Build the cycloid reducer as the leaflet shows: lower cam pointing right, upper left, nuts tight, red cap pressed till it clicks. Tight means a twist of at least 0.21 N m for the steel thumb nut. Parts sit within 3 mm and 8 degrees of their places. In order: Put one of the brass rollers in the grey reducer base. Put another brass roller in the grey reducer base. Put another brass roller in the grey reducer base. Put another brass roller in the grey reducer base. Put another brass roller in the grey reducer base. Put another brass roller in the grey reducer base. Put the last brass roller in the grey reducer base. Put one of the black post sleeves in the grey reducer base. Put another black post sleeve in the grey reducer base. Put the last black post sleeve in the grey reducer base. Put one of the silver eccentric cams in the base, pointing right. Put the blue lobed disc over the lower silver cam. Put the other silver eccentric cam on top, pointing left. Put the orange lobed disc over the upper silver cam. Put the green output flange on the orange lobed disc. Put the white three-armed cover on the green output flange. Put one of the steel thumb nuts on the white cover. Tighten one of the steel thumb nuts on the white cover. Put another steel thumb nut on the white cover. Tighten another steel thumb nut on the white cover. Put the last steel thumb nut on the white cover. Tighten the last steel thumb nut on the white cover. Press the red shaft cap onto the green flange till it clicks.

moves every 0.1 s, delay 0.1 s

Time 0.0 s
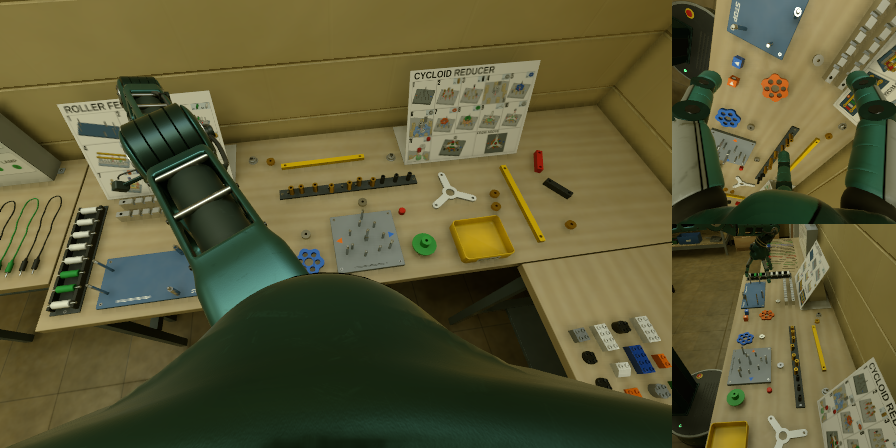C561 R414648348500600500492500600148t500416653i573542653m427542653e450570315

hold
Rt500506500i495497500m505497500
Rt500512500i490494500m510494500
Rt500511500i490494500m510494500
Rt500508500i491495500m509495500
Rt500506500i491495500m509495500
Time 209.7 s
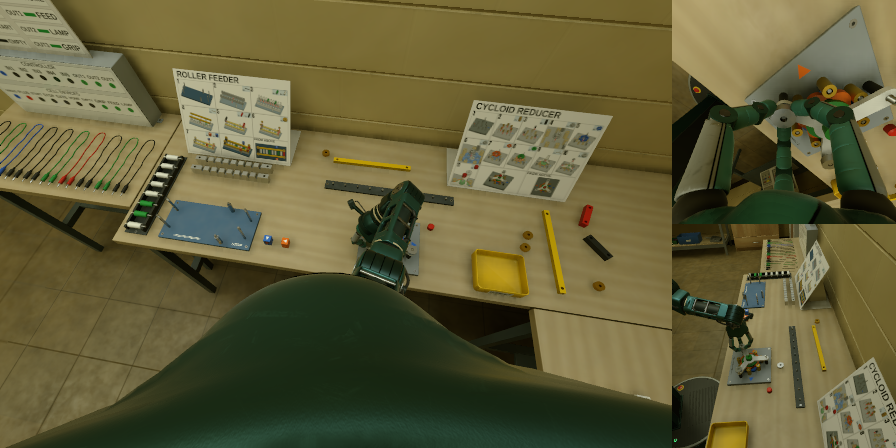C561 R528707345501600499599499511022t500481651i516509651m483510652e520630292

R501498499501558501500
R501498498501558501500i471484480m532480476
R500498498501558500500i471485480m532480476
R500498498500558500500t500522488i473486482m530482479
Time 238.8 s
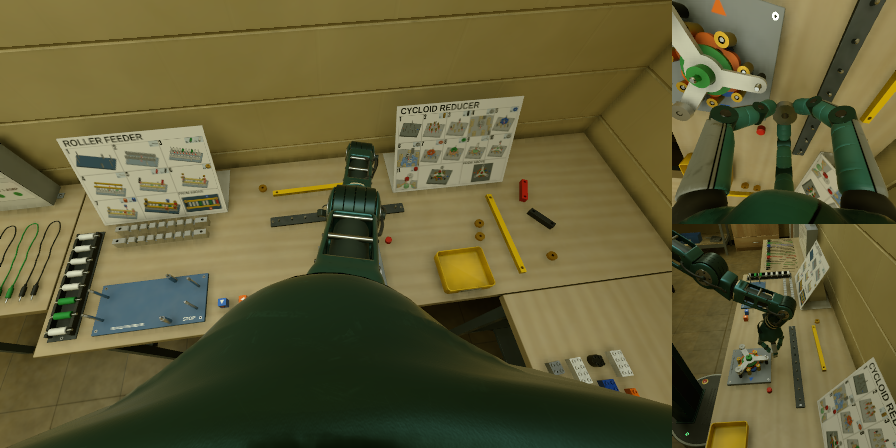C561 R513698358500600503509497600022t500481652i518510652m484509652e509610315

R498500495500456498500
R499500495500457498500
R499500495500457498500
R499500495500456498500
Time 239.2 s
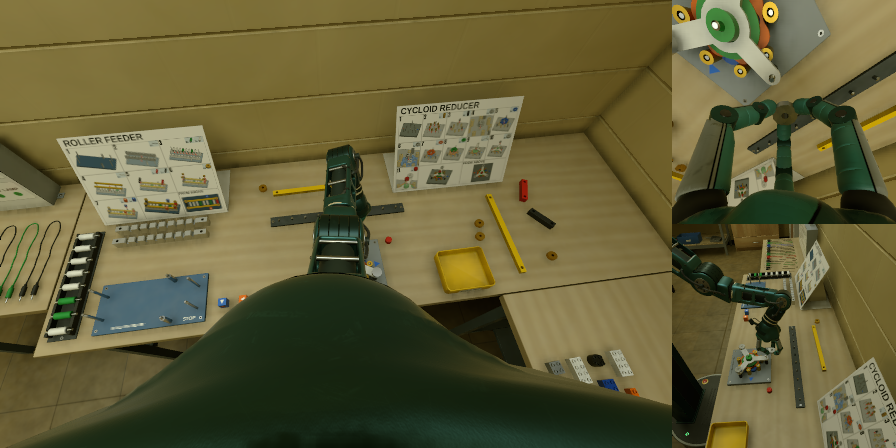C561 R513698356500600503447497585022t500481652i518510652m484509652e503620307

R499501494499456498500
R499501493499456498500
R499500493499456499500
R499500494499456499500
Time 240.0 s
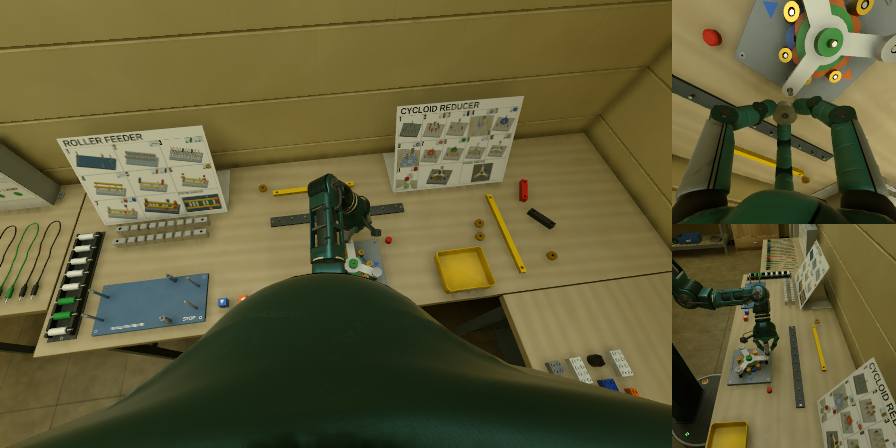C561 R512698351500600500404500472022t500481652i518510652m484509652e499638282

R500501496500456500500
R500501496501457500500
R500501497501459500500
R500502497501463500500i480488488m519490489
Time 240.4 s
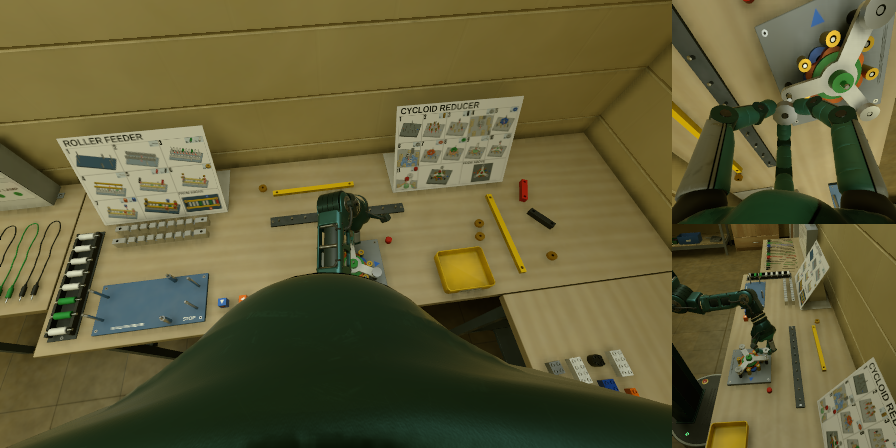C561 R512698350500600500440500420022t500481652i518510652m484509652e500642271

R500505496500475500500i480488488m519490489
R500508495500488500500i480488488m519490489
R500507496500496500500t500512495i483489491m516492492
R500504497500498500500t500509496i486491492m513494494
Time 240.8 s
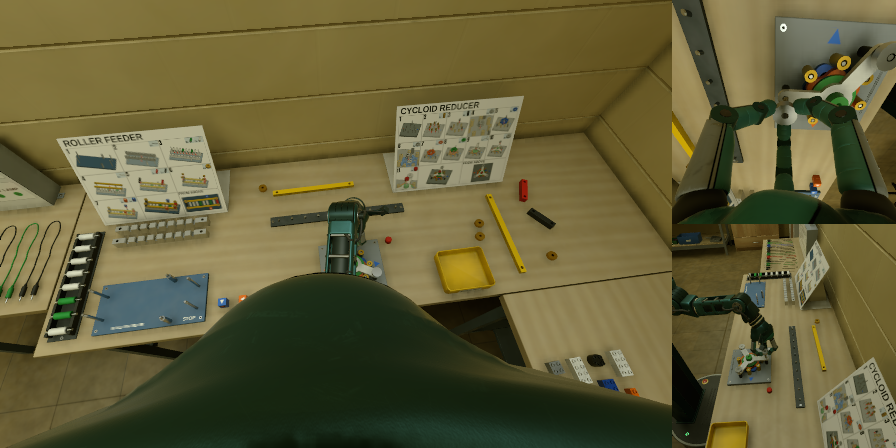C561 R512701348500600500467500406022t500481652i518510652m484509652e502643266

Ri486491492m513494494
Rm514494494
R500500500m514494494
Ri486491492m514494493
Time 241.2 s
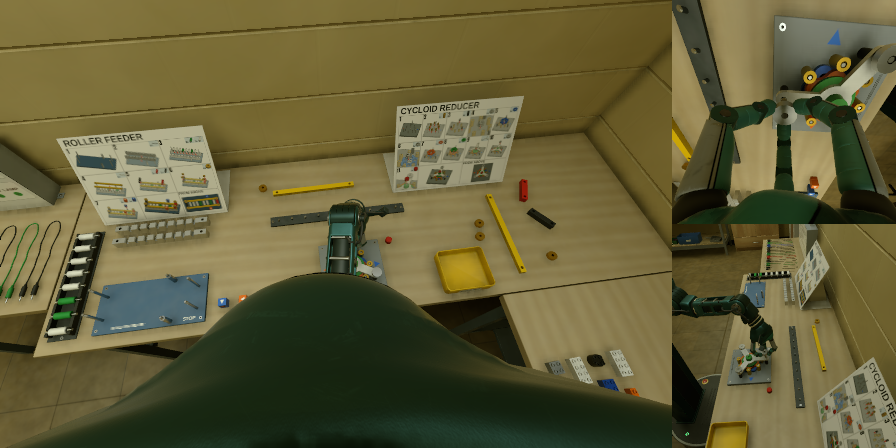C561 R512701348500600500468500405023t500481652i518510652m484509652e502644265

Ri486491493m514494493
Ri486491493m514494493
Ri486491493m514494493
Ri486491492m514494493
R500500500i486491492m514494493
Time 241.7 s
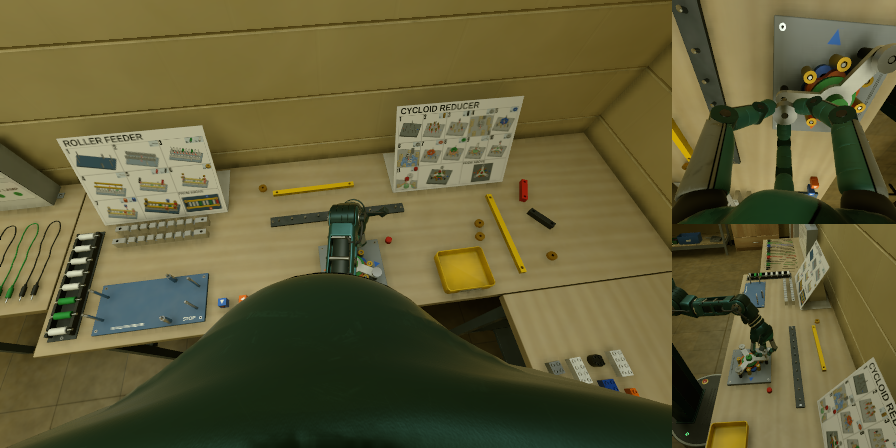C561 R512701348500600500468500405023t500481652i518511652m484509652e502644265

R500505500i486491492m514494493
R501509501i486491492m514494493
R501511501i486491493m514494493
R500510501i486491493m514494493
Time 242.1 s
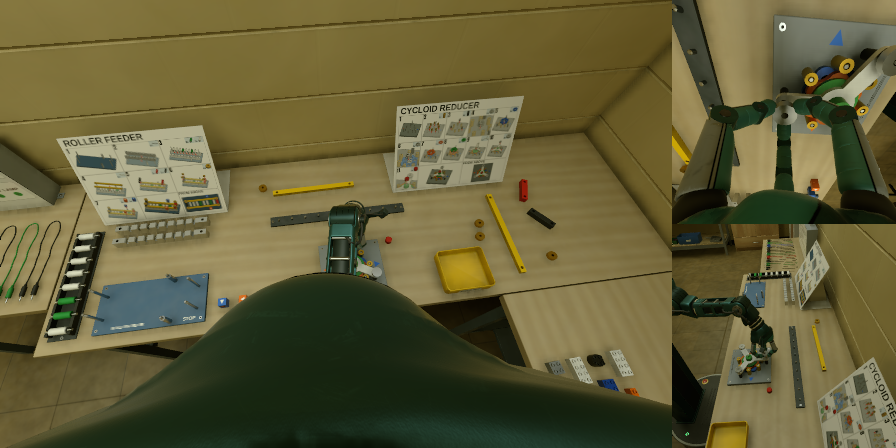C561 R512704348500600500468500405023t500481652i518511652m484509652e502644266

Rt500511496i485490492m515493493
Ri485490492m515493493
R501499500t500511495i485490491m515493492
Rt500510495i486491492m514494493
R501500500500501500500t500514493i481488489m519491489
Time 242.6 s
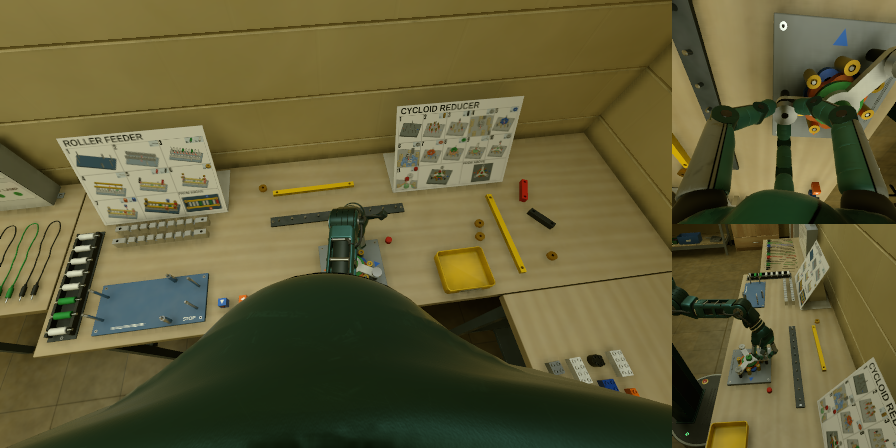C561 R512706348500600500468500405023t500481652i518511652m484510652e502643266

R501500500500507500500t500522488i471482480m529485480
R501499499500516500500t500527483i465479473m535481473
R501499499500531500500i465479472m535482473
R501499499500545500500m534482473
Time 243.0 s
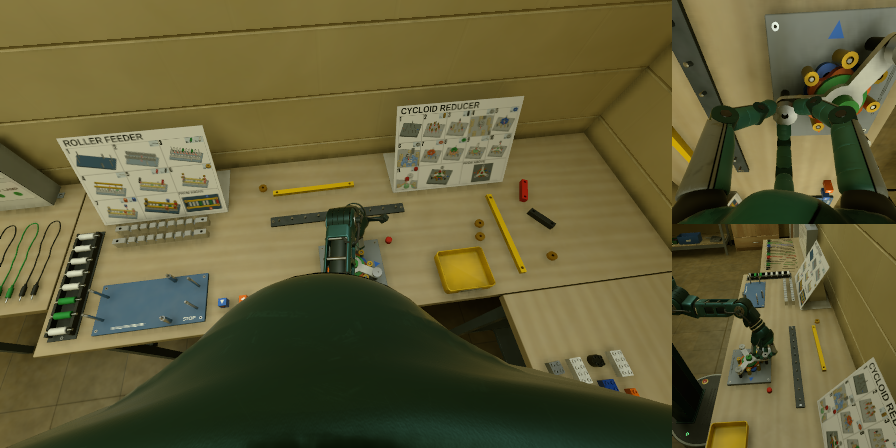C561 R512706348499600500453500412021t500482651i518510651m484509652e502643266

R501499498499553500500m534482474
R500499498499555500500m534482474
R500499498499556499500m534482473
R500499498499556499500m534482473
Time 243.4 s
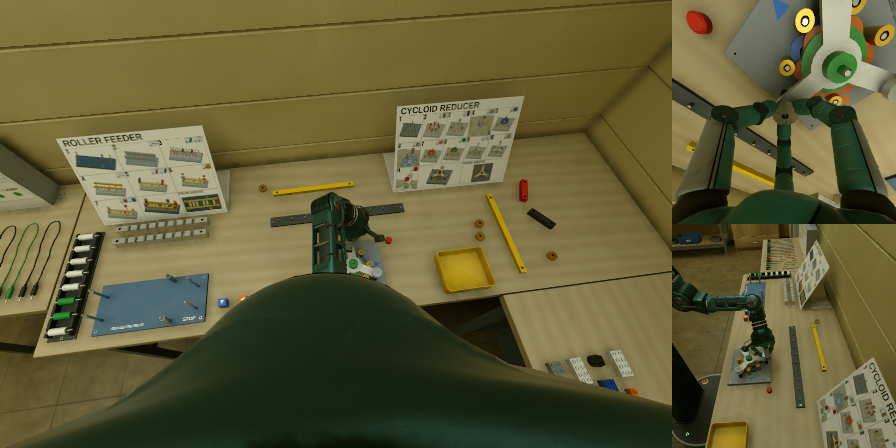C561 R512706348499600501405499469021t500482651i518510651m484509652e499641275

R499499498499556500500i465479472m534482473
R499499498499556501500m534482473
R499499499499556501500m534482474
R499499499499556500500m534482473
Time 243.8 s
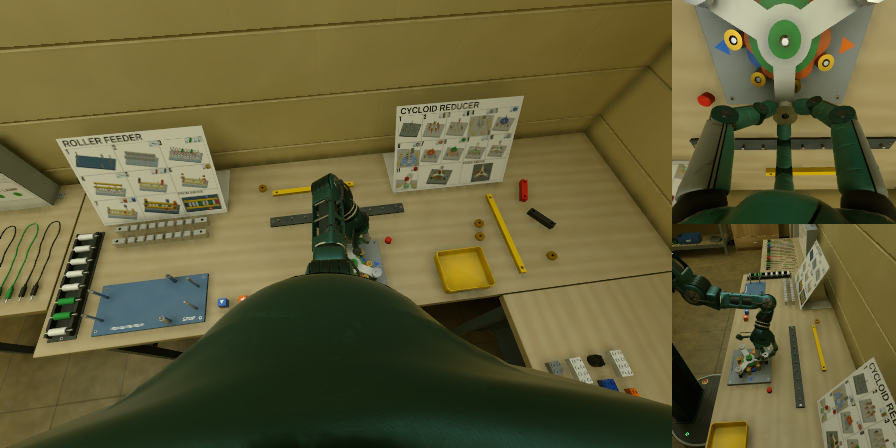C561 R512706348500600501412500548021t500482651i518510651m484509652e498633290

R498499499500556500500i465479472m534482473
R498499500500556501500i465479472m534482473
R498498500500556501500m535482473
R499498500500556501500m535482473
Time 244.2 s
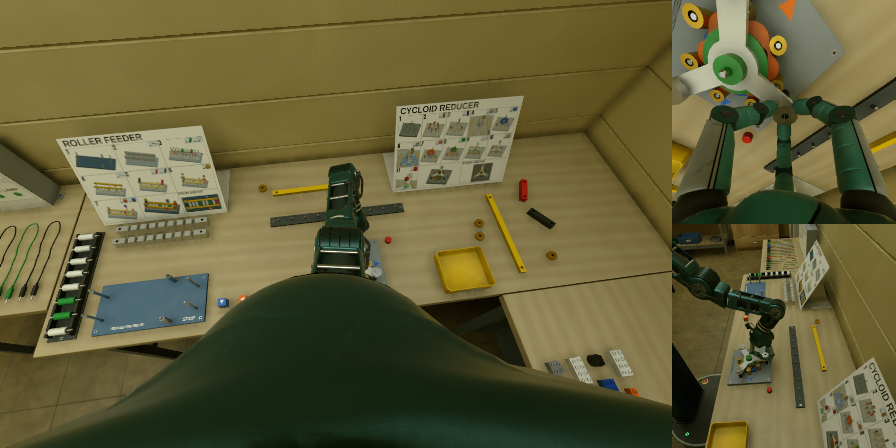C561 R512707348501600500476500597021t500482651i518510651m485509652e503624303

R499499501500556501500i465479472m535482473
R499499501500556501500t501526484i465479472m535483473
R499498501501556501500i465479472m535483474
R499498502501555501500t501526484i465479472m535483473
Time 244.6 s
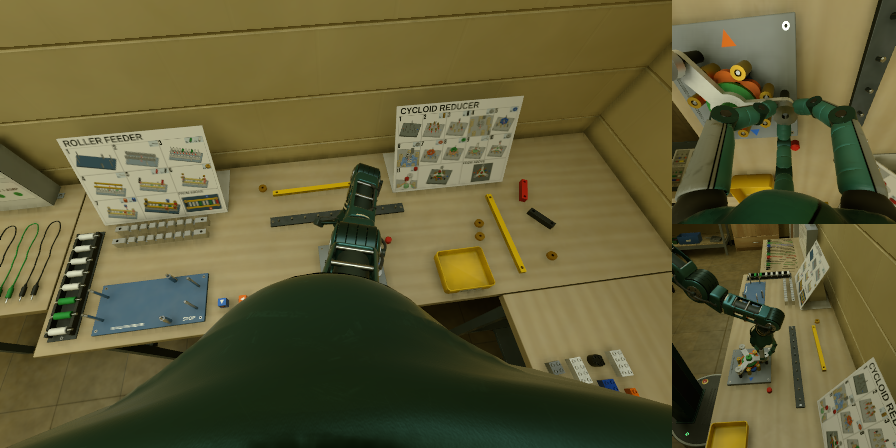C561 R512707348501600500555500584021t500482651i518510651m485509652e510623304

R499499502501556501500t501526484i465479472m535483473
R500498502501556500500t501526484i465479472m535483473
R500498502501556500500t501526484i465479472m535483474
R501498502501556500500t501526484i465479472m535483474
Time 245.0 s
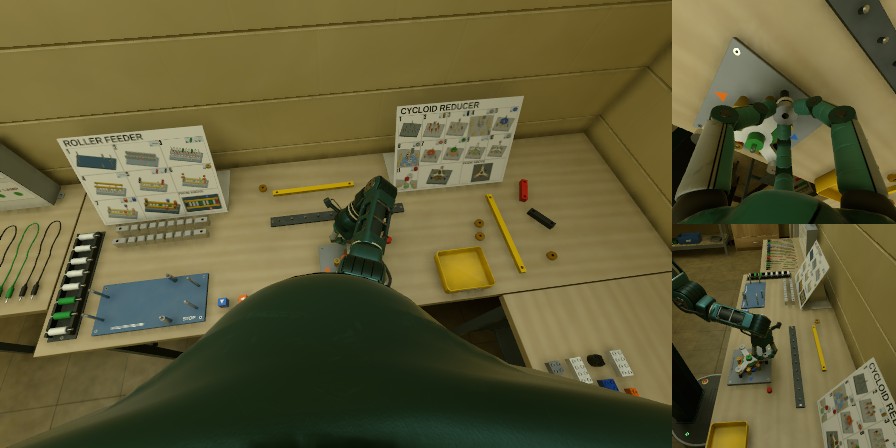C561 R512707348501600499598499518021t500482651i518510651m485509652e512632291

R501498502501556500500t501526484i465479472m535483473
R501498502501556500500t501526484i465479472m535483473
R501498501501556500500t501526484i465479472m535483473
R502498501501556500500t501522488i471482479m529486480
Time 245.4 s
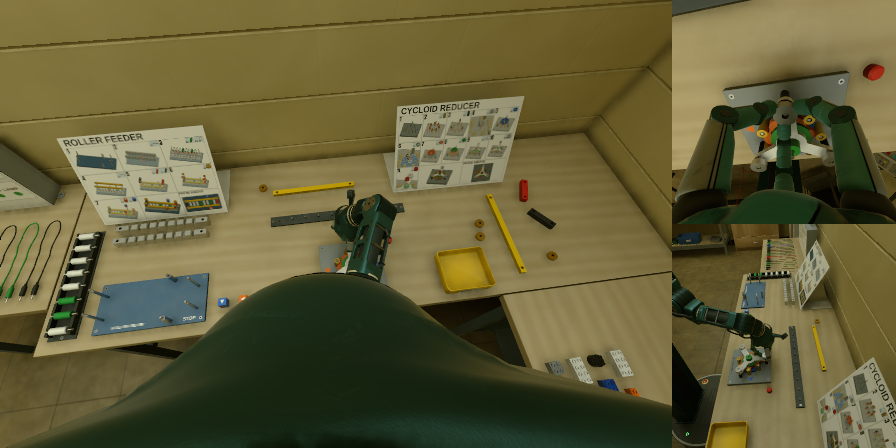C561 R512707348500600499580499440021t500482651i518510651m485509652e509640276

R502498501501553499500t500509496i488493494m512494494
R502498500501550499500t500499500i500500501m500500501
R502499500501535499500t500499500i501500500m499500500
R501502500501514500500t500499499i501501499m499500499
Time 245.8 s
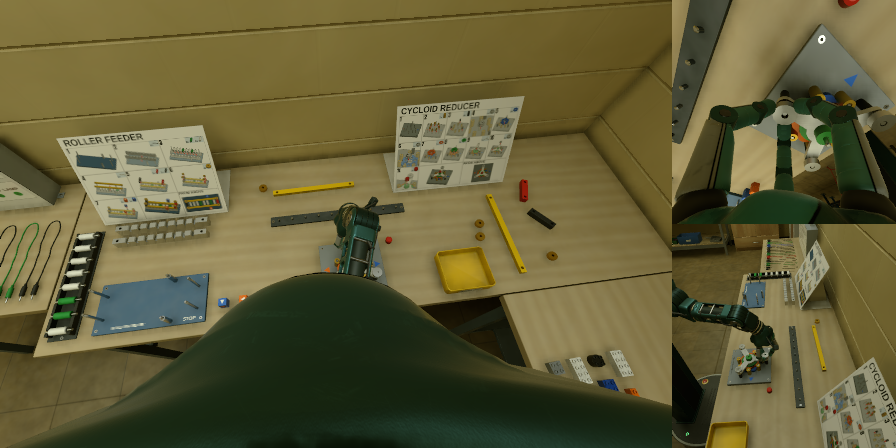C561 R512706348500600500518500402025t500480652i519511653m482510653e505643267

R500504499500489500500t500499499i502501499m500500498
R501503499499467499500t500495500i504503500m497502499
R501502499499453499500t500491501i506504501m492505500
R500501500500446500500t500492501m491505500
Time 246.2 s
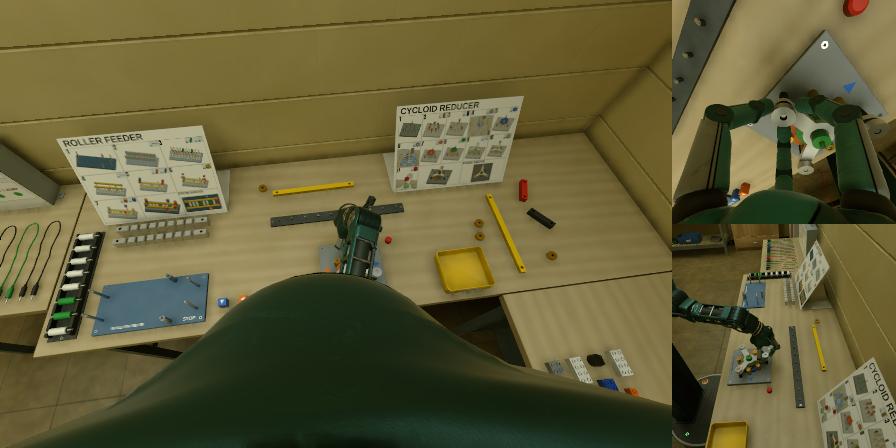C561 R512707348501600500541500409032t500476651i522513652m479512652e505643267

R499500500500443501500m495503500
R500499500500443501500t500499500m499501500
R500500500499443501500
R499500500499443500500
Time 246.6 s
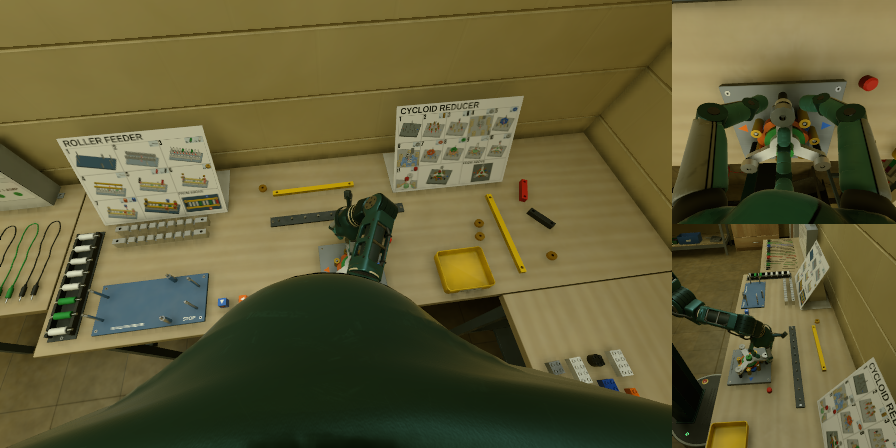C561 R512707348501600501595500468044t500470652i526515652m473516652e510639278

R499500500499443500500
R499500500499443500500
R499499500499443500500
R499499499499443500500
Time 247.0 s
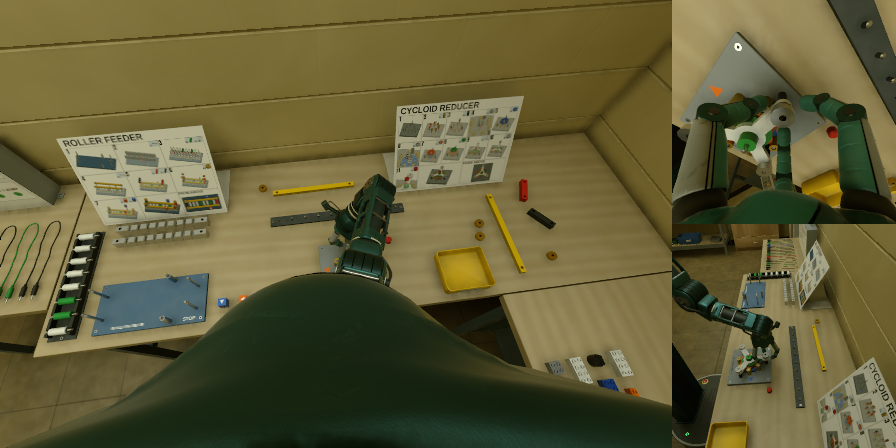C561 R512707348500600501587499549044t500470652i526515652m473515652e513631293

R499499499499443500500
R499500500499444500500
R500500500499444499500
R500499500500443499500
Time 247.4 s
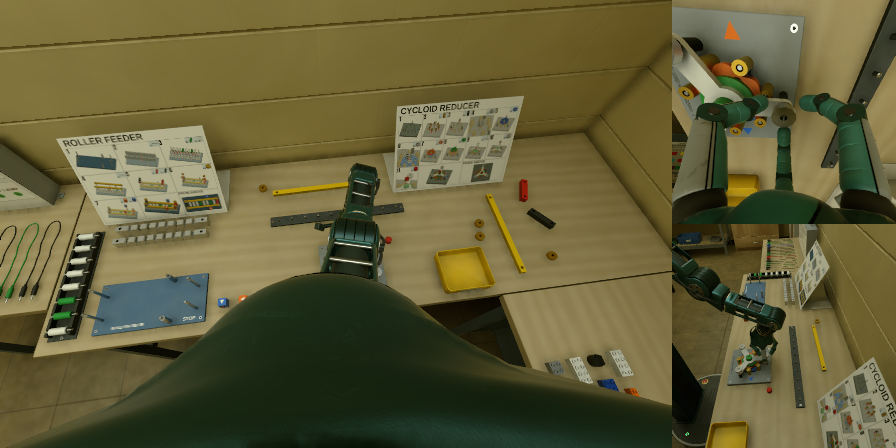C561 R512707348499600500523500597044t500470652i526515652m473515652e509621305

R499500499500443499500
R499500499500443499500
R499500500500443500500
R499500500500444500500
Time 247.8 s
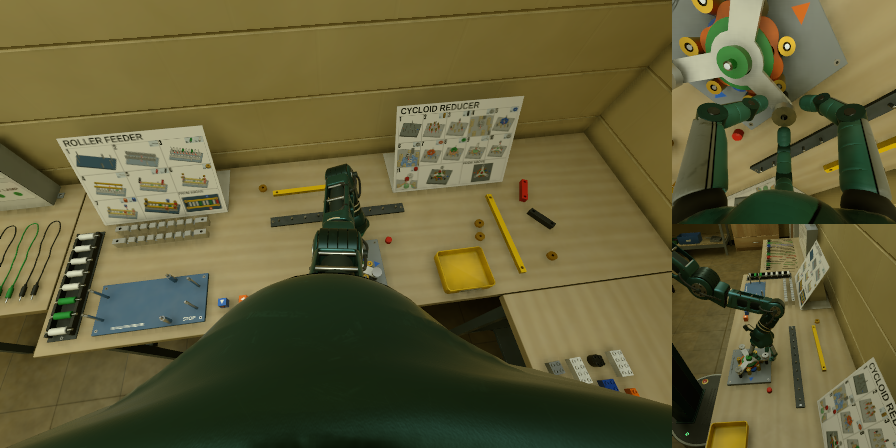C561 R512707348500600500443500582044t500470652i526515652m473515652e502625302

R499501499501444499500
R500501499501443499500
R500500499501443500500
R500500500501443500500
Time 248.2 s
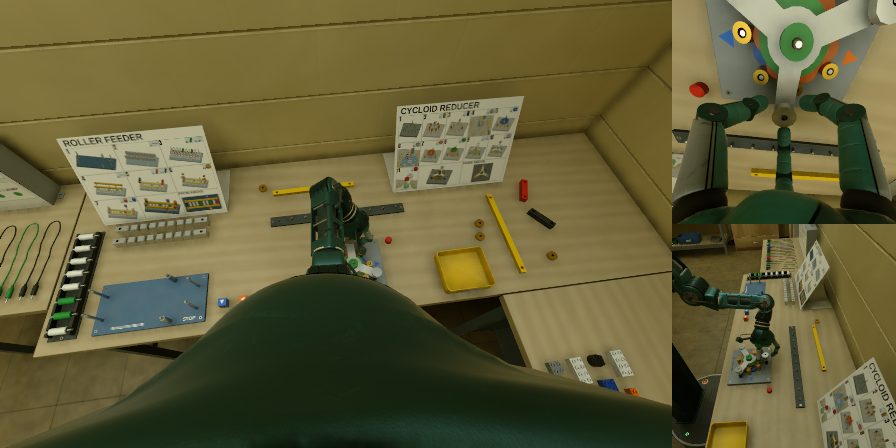C561 R512707348500600499401500514044t500470652i526515652m473515652e498635288

R500500499501443500500t500504500i496498500m503498500
R500500499501444500500t500509500i491495500m508495500
R500500500501445500500t500511500i490494500m510494500
R500501500501447500500t500502500i497498499m503498499
